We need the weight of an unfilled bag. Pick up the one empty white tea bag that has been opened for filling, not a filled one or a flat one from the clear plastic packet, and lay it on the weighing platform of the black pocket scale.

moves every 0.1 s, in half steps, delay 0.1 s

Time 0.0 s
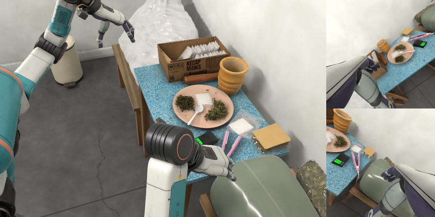C546 R526650334500600500595500530093t515490622i521603619m504605623r487605619l472601598e489660270 L461629451500600500405500470093t515510622i521397619m504395623r487394619l472398598e393646467

hold
Lm500501500
Li498500500m500515501r500508502l500502501
Li496500500m500539494r500536501l501519507
Li495500500m501558477r501558485l504543503
Lm502552466r503561465l509561482
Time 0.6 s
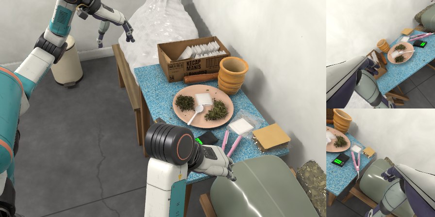C546 R526650334500600500595500530093t515490622i521603619m504605623r487605619l472601598e489660270 L461629451500600500405500470086t515510622i518397619m504422622r487416622l472409603e393646467

Lm502530470r504539462l509549468
Li499500500r503517472
Lm501503493r501503489l503508484
Lr500502494l502502494
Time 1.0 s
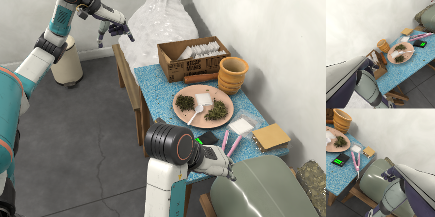C546 R526650334500600500595500530093t515490622i521603619m504605623r487605619l472601598e489660270 L461629451500600500405500470065t515510622i516397619m506463588r491468583l481466575e393646467

L512504498t500496500i500503501r500501496l501501497
L532510497500502500500t500492500i500506502e508496498
R500500500 L554518495500504500500t500490500i500509503e506486498
L568522495500504500500t500489500i499510503e510480496
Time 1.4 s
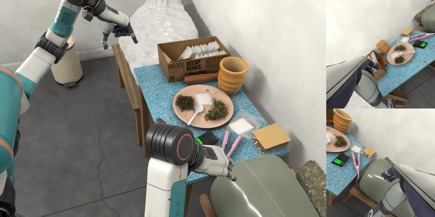C546 R526651335500600500595500530093t515490622i521603619m504605623r487605619l472601598e489660270 L466631451500600500404500471057t515504622i516401620m507464587r491469579l481468571e395645467

L580528493500506500500t500489500i499511502e526486492
L588532494500506498500t500489500i500511502
L592536494500506498500t500490500i500511501
L592538492500506500500t500493500i500510501
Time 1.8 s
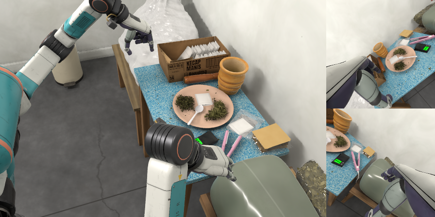C546 R526651335500600500595500530093t515490622i521603619m504605623r487605619l472601598e489661270 L484637450499600500403499475037t515491622i515414623m507464587r491469578l481468571e401643465

L590538492500506500500t500494500i500510500
L588542494500506498500t500496500i500510500
L588544494500504498500t500495500
L588546492502504500500t500494500i500505500
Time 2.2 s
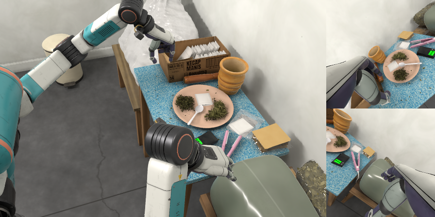C546 R526650335500600500595500530093t515490622i521603619m504605623r487605619l472601598e489660270 L504646448499600499402499479024t515484622i515427623m507464587r491469578l481468571e414645460

L586548492502506500500t500492500
L584552494500506498500t500499499i500507499l501500500
R498498500 L580556495500506498500t501484495i502520496m500501497r500501496l501500497
L578560493500506498500t500499500i500499500m499500500r500500499l501499500
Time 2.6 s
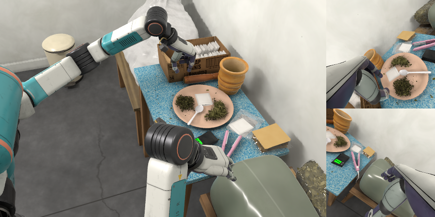C546 R526650335500600500595500530093t515490622i521603619m504605623r487605619l472601598e489660270 L523657447498600499401498483014t515478622i515433623m507464587r491469578l482468571e427648452

L574566493500506498500t500498500i500498500
L568572493500506498500t500504502i499488502
L556574495502504498500t500502501m500500501l500500501
L542576497502504500500
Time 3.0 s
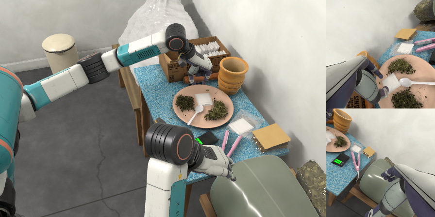C546 R526650335500600500595500530093t515490622i521603619m504605623r487605619l472601598e489660270 L539672446498600499401498488011t515474622i515432623m506464587r491468578l482467570e438651443

L528572499
L516562498
L506546498500500498500
L502532500
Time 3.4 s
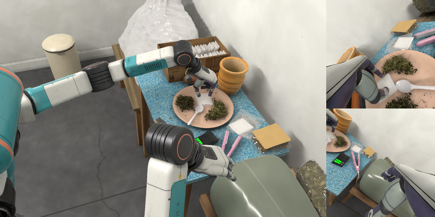C546 R526650335500600500595500530093t515490622i521603619m504605623r487605619l472601598e489660270 L544687445498600500401498490013t515475622i515430623m506464587r491468578l481468570e442657438

L500518500
hold
hold
hold
hold
